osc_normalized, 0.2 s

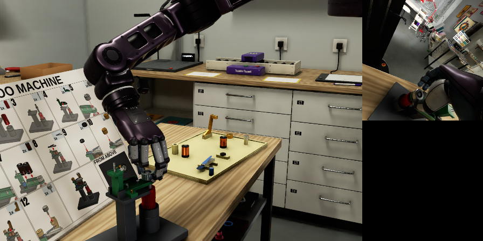R 449 31 129, 0 0 -100, -64 77 0, 27, tips 13 20 104, 20 60 105, 5 60 105, -8 34 55, -18 33 50. Base. Camera 435 683 402, -6 -96 -27, -100 7 0

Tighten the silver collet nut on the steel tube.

[-0.001, -0.006, 0.001, 0.000, 0.000, 0.000, 0.51, 0.000, -0.009, 0.002, 0.000, -0.027, 0.000, 0.000, -0.017, 0.000, 0.000, 0.001, 0.006, 0.000, 0.000, 0.000, 0.000, 0.000, 0.000]
